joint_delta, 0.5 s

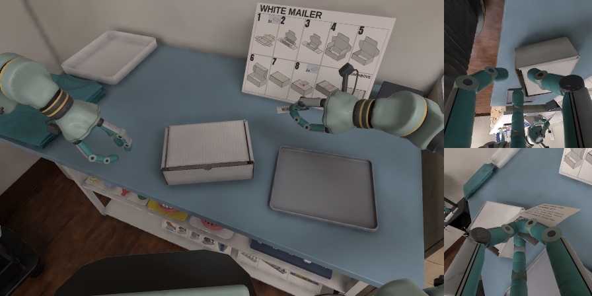R joints 61 78 -62 107 -68 36 -77, 544 -309 1050, 62 67 -41, 9 -57 -81, 0, tips 0 -6 145, 8 1 147, -4 5 146. L joints 86 45 -73 106 -107 95 51, 486 123 1027, 2 -45 -89, 95 28 -11, 31, tips 0 23 147, 21 -12 147, -20 -12 146. Torso joints 362. Base. Camera 41 -126 1511, 65 1 -76, -6 -100 -6

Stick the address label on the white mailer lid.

R522415445613289383773508t500512493i479492486m516487488 L470378524413430436731501t500500500i501499500m500499500 B500500500
